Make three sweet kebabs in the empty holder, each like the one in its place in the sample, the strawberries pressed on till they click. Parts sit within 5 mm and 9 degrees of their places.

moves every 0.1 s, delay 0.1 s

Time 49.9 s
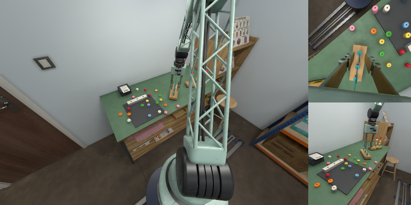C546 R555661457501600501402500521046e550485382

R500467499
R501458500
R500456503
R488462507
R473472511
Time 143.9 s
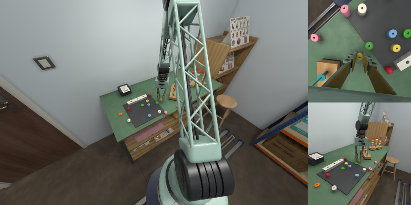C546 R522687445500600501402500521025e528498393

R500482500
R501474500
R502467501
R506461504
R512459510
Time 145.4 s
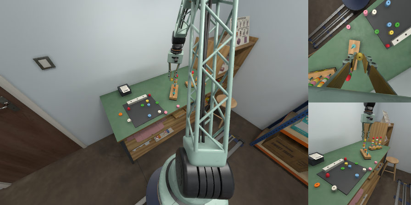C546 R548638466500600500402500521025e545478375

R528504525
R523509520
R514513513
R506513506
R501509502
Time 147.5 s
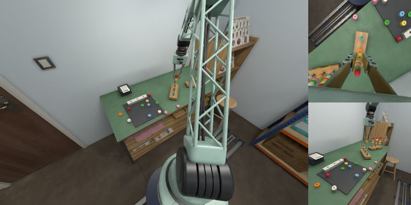C546 R560647477500600500402500521025e552488385

hold
R500501500
hold
hold
R500504500
R500508500
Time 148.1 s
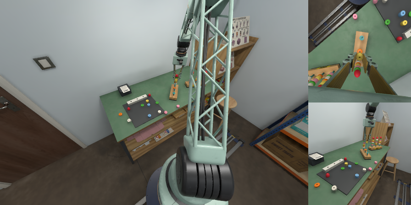C546 R560648477500600500402500521025e552489386

R500514500
R499518500
R499522501
R500523501
R501523500
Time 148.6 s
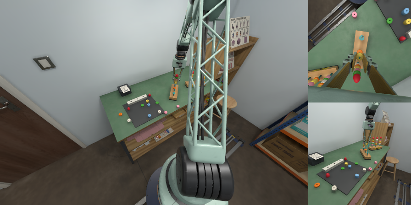C546 R560656477500600500402500521025e552493389

R501522500
R500519500
R500516500
R500512500
R500508499
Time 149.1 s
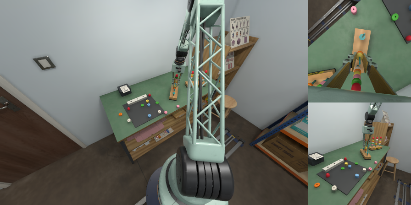C546 R560668477500600500402500521025e553499394

R500504499
R500501500500500500520
hold
hold
hold
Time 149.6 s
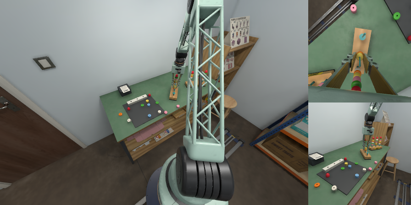C546 R560670477500600500402500521037e553500395

hold
hold
R500497500
R500492499
R500486499
R500481499
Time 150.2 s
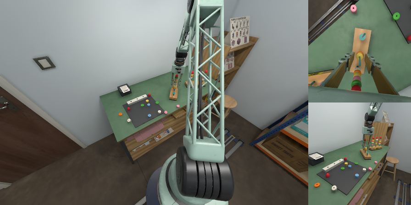C546 R560668477500600500402500521046e553499395

R500473500
R500465500
R500457499
R501453498
R502454493
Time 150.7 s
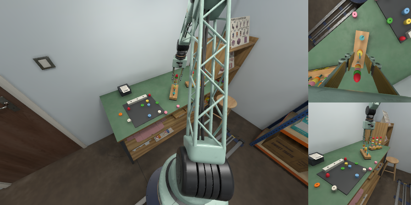C546 R560652476501600501402500521046e552490387

R502460485
R501475471
R501490459
R502502453
R502509453
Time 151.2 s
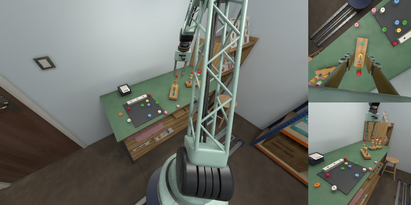C546 R561635465501600501402500521046e552477372

R502518457
R502525461
R502530464
R502532466
R502534467
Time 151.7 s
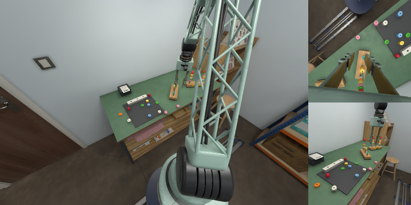C546 R562645442500600501402500521046e553471365

R503535467
R502538470
R501540475
R501543482
R501543488
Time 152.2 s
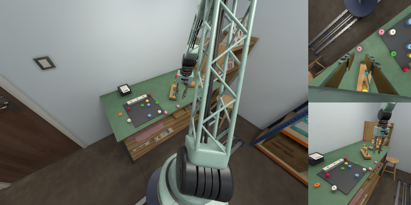C546 R563666425500600501402500521046e556476371

R500539495500500500500
R499532498
R500523499
R500516500
R500507500
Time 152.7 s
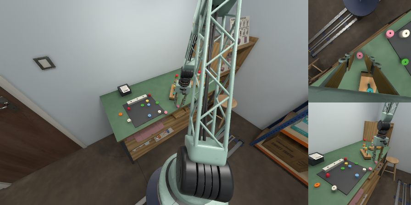C546 R564685422500600500402500521046e558489384

hold
hold
R500500499
hold
R499504500
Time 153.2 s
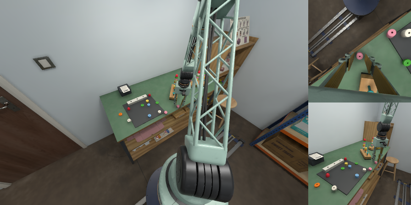C546 R564687422500600500402500521046e558490386

R499507501
R500508500
R500506499
R500504500
hold
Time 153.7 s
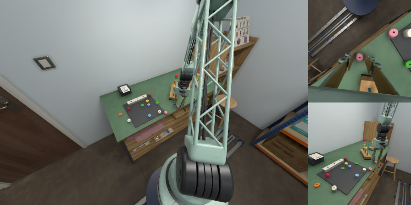C546 R563690422500600500402500521046e559493388

R500501500
hold
R500501500500500500476
R500500500
hold
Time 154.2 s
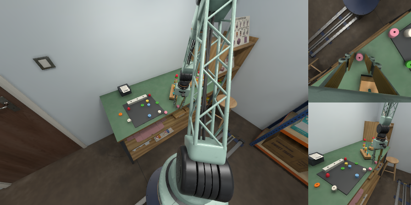C546 R563691422500600500402500521046e559493389

hold
hold
hold
hold
hold
R500497500
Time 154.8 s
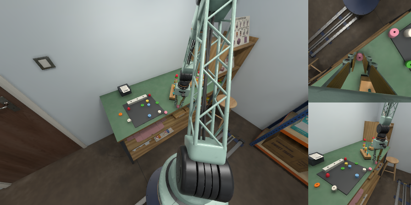C546 R563691422500600500402500521026e559493389

R500494500
R500491500
R500488500
R500485500
R500482499
